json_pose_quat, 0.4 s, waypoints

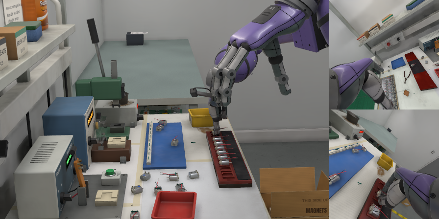R 271 -452 50, -7 -1 -100, -35 -94 3, 7, tips 15 31 124, 15 63 125, 7 45 63, -10 44 55. L 534 264 370, 0 0 -100, -100 0 0, 96, tips 15 12 123, 21 -106 124, 4 -106 125, -13 -107 122. Base. Camera 903 948 570, -30 -91 -28, -95 32 -3
{"right": {"position": [0.271, -0.452, 0.050], "rotation": [0.010, 0.984, -0.177, -0.033], "gripper": 0.007, "thumb": [0.015, 0.031, 0.124], "index": [0.015, 0.063, 0.125], "middle": [0.007, 0.045, 0.063], "ring": [-0.010, 0.044, 0.055]}, "left": {"position": [0.534, 0.264, 0.370], "rotation": [0.000, 0.707, -0.707, 0.001], "gripper": 0.096, "thumb": [0.015, 0.012, 0.123], "index": [0.021, -0.106, 0.124], "middle": [0.004, -0.106, 0.125], "ring": [-0.013, -0.107, 0.122]}, "base": [0.000, 0.000, 0.000]}

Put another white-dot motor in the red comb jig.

{"right": {"position": [0.271, -0.452, 0.042], "rotation": [0.013, 0.985, -0.169, -0.039], "gripper": 0.000, "thumb": [0.016, 0.042, 0.122], "index": [0.017, 0.052, 0.122]}, "left": {"position": [0.534, 0.263, 0.371], "rotation": [0.000, 0.707, -0.707, 0.000]}}
